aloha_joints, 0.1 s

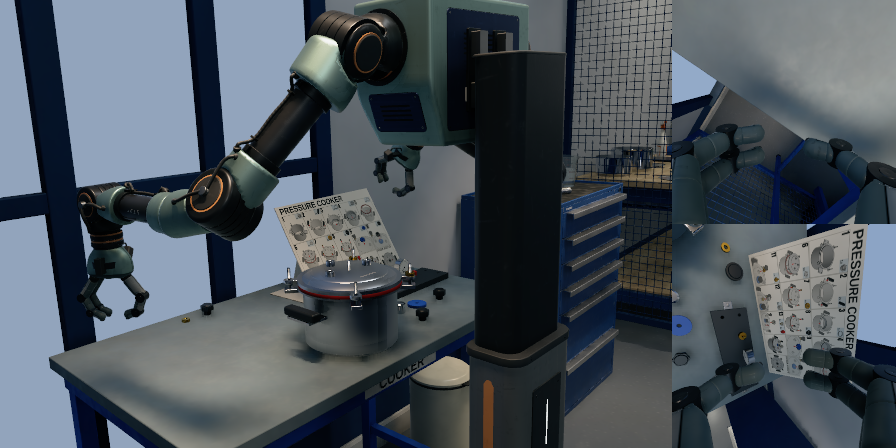R joints -11 27 140 18 -91 20, 444 -278 317, 58 1 -82, 82 1 58, 34, tips 0 -26 129, 12 25 131, -12 25 131. L joints 17 35 73 34 -92 25, 486 495 152, 0 0 -100, -82 -58 0, 34, tips 0 26 129, 12 -25 130, -12 -25 131. Torso joints 943. Base. Camera -628 950 556, 71 -68 -20, -70 -72 -4
[0.293, 0.616, 1.267, 0.587, -1.613, 0.441, 0.27, 0.000, 0.026, 0.129, 0.012, -0.025, 0.130, -0.012, -0.025, 0.131, -0.189, 0.466, 2.450, 0.322, -1.581, 0.347, 0.27, 0.000, -0.026, 0.129, 0.012, 0.025, 0.131, -0.012, 0.025, 0.131, 0.943, 0.000, 0.000, 0.000]

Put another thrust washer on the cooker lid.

[0.284, 0.622, 1.277, 0.596, -1.611, 0.445, 0.27, 0.000, 0.026, 0.129, 0.012, -0.025, 0.131, -0.012, -0.026, 0.131, -0.195, 0.466, 2.458, 0.318, -1.582, 0.349, 0.27, 0.000, -0.026, 0.129, 0.012, 0.025, 0.131, -0.012, 0.025, 0.131, 0.943, 0.042, -0.021, -0.112]
